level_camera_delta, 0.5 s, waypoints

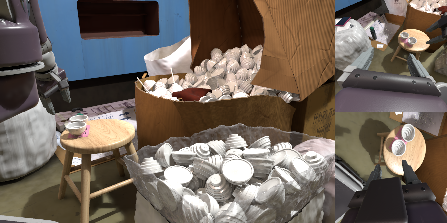R -368 254 852, -3 89 45, 52 -37 77, 60. L -629 176 795, 41 47 78, 83 17 -53, 94. Camera 392, -1 32 95, 100 2 0

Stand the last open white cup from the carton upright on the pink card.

R502483487499500500500 L500500500500500500500
